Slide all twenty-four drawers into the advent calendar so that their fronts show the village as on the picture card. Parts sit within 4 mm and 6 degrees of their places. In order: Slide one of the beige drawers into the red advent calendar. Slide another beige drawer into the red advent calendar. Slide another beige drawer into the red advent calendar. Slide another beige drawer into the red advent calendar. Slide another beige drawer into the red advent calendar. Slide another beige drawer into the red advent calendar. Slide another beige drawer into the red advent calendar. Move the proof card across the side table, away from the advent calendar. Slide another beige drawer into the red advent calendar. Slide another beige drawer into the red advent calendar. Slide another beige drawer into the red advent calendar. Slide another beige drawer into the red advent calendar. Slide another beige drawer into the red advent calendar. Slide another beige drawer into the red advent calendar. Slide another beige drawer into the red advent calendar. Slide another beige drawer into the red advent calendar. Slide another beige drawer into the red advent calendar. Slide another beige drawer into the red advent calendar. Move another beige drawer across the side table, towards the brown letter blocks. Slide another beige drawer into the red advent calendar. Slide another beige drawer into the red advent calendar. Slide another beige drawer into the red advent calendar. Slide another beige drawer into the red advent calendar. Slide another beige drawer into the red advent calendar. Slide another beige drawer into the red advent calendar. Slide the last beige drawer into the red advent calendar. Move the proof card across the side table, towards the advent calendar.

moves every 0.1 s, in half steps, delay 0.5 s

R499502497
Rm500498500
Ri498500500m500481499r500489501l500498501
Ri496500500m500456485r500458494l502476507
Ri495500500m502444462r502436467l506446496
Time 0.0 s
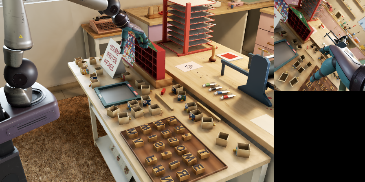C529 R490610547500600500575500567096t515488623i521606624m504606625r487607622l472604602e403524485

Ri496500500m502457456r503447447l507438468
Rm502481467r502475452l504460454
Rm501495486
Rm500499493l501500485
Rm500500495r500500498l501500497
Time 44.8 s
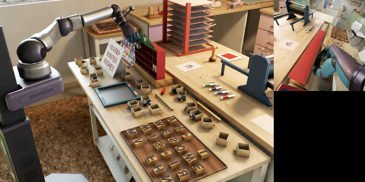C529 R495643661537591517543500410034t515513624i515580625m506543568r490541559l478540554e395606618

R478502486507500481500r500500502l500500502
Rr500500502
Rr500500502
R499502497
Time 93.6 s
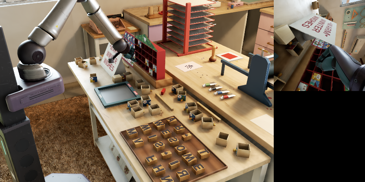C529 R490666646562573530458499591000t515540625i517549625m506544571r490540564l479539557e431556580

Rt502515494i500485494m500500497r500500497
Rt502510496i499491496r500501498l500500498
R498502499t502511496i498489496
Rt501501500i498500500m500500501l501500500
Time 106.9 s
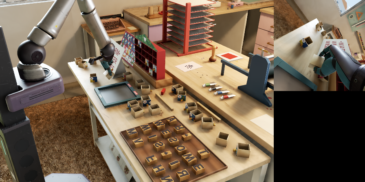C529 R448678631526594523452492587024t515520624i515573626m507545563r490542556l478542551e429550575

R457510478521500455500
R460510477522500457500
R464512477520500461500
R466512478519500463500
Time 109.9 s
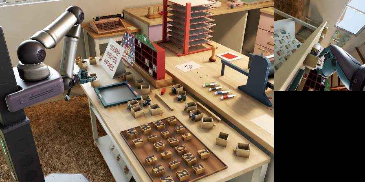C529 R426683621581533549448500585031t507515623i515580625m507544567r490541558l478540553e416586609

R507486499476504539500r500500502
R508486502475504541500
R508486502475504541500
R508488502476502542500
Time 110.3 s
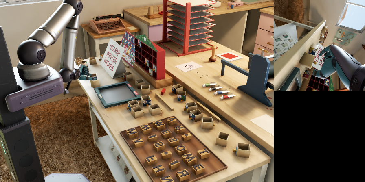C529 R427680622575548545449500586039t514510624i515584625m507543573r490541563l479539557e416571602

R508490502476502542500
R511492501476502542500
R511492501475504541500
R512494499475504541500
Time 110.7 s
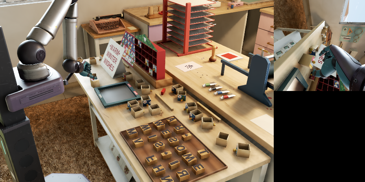C529 R427678622563569536450500587039t515510624i515584625m507544574r490541565l478539559e417554589

R512494499477504540500
R512498499480502535500e576496404
R511498501484502532500
R512500504485502529500e548506441
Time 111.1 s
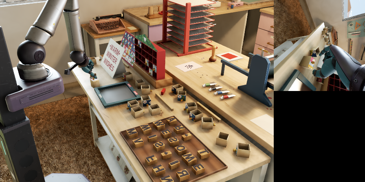C529 R428677622544586525452500587039t515510624i515584625m507544574r490541565l478540559e421545576

R512500504485504530500e502496487
R506502501484504532500
R503504499479502537500
R504502497477502540500
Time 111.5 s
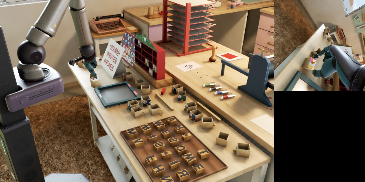C529 R429676622523597512453501588039t515510624i515584625m507544574r490541565l478540559e433545563

R507502499476502544500
R508502497476504544500
R508504497476502544500
R507506499478502543500
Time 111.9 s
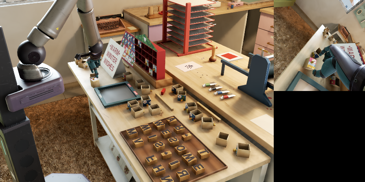C529 R431676623506600504455500589039t515510624i515584625m507544574r490541565l478540559e434547564

R509506500478502543500
R508506502479504541500
R508506502480502539500
R506508501482502536500
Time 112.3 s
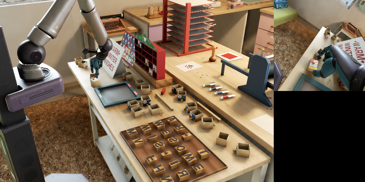C529 R431676623481598491456500590039t515510624i515584625m507544574r490541565l478540559e433551573

R507508499484502532500
R507508499485502529500
R505508498488502528500e523536503
R504508500490502524500
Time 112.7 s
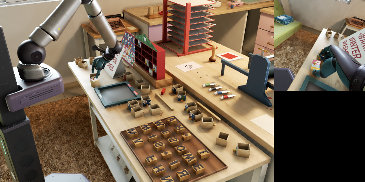C529 R431676623458588479457501590039t515510624i515584625m507544574r490541565l478540559e437560578

R503508499491500522500
R503506499491500518500
R501506498493500514500
R503504499495500511500
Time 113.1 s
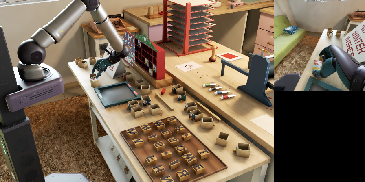C529 R432677623442577472458501591039t515510624i515584625m507544574r490541565l478540559e442569581

R501504498
R501502498498500504500
hold
hold
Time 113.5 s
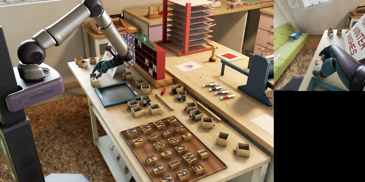C529 R432677623433567468458501591039t515510624i515584625m507544574r490541565l478540559e445575582

hold
R498508499502494501500i500499500
R497516501502488501500
R498526504503482499500
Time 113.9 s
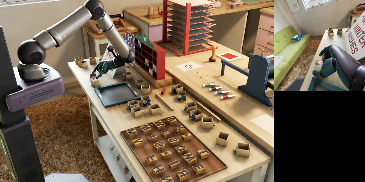C529 R432677623430564467458501591039t515510624i515584625m507544574r490541565l478540559e445577583

R499530502503478499500
R500534500503478499500
R500532500503482499500
R500530500
R500524500500494500500
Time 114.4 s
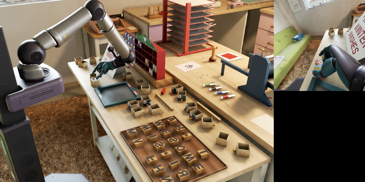C529 R432679623431563465454500589039t515510624i515583625m507544574r490541565l478540559e446580584

hold
R498508499
hold
hold
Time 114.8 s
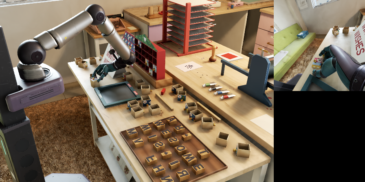C529 R432684623436564458444499583039t515510624i515583625m507544574r490541565l478540559e445586588

hold
Rt501505500i500494500
hold
hold
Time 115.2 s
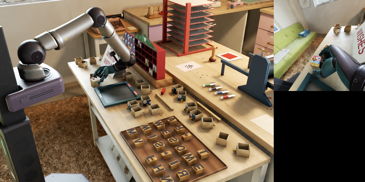C529 R432686623437564456443500582039t515510624i515583625m507544574r490541565l478540559e445588588

Rt500504500i500495500
Ri500496500
Rt500503500i500496500
Rt500504500i500496500
Rt500504500
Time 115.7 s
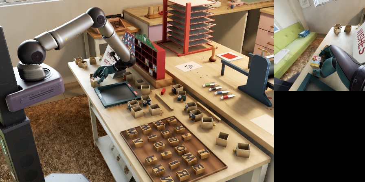C529 R432686623437564456443500582032t515514624i515578625m507544574r490541565l478540559e445588588

Rt500501500i500499500
Rt500506499i500495499m500500499r500500499
Rt501510498i501491498m500500497r500500497l500500497
Rt500511498i501489498l501500497
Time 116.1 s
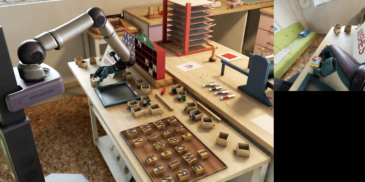C529 R432686623437564456443499582026t515517624i515574625m507544574r490541565l478540559e445588588

Rt500512498i501488498m500500497r500500497
Rm500500497r500500497l501501498
Rm500500497l500500498
R499496497502500496500m500500497r500500497l500500498
R499490497505502494500m500500497r500500497l500500498
R497486496508502488500e495448484
R496486495510502485500m500500497r500501498l500501498
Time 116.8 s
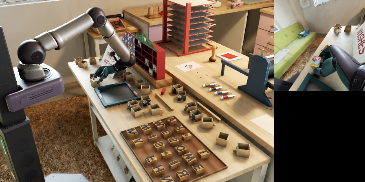C529 R432686623437564456443499582025t515519624i515573625m507544570r490541562l479540556e445588588

R494486495514502480500
R495488493516504477500
R493490492519504472500m500501498r499501498l500501499
R491490491521506468500
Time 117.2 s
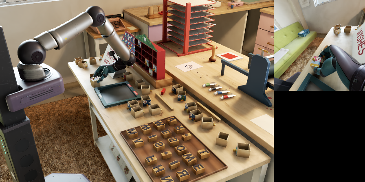C529 R432685623439567458443499582025t515518624i515573625m507544566r490541558l479540553e445585587

R489490490525506464500
R489490490526506462500
R488492489525506459500
R487494491525506459500
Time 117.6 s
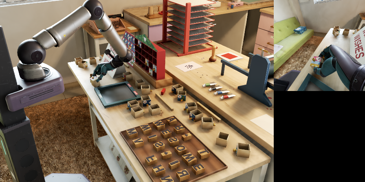C529 R432683623447578465445500583025t515518624i515573625m507544564r490542557l479541552e443575585

R487496491526506457500e476430445
R488498494526504457500
R488498492526504457500
R488500494526506457500
